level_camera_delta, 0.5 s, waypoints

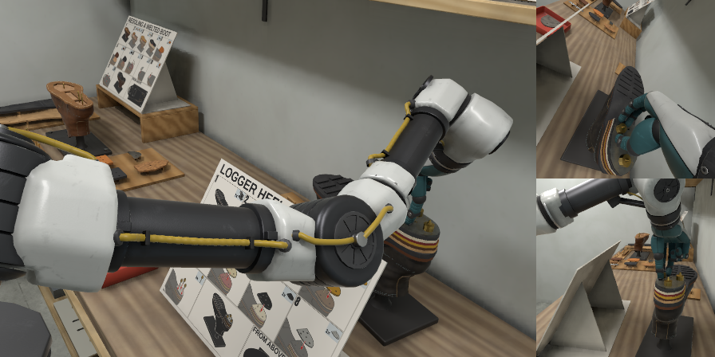R 254 421 743, 0 100 0, -37 0 93, 21, tips 15 29 125, 24 65 125, 6 64 125, -10 40 66, -22 39 59. Base. Camera 658, 2 44 90, 100 -4 0

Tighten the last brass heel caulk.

R499500500500486500500t500500500i500499500m500500500r500500499l500500500 B500500500
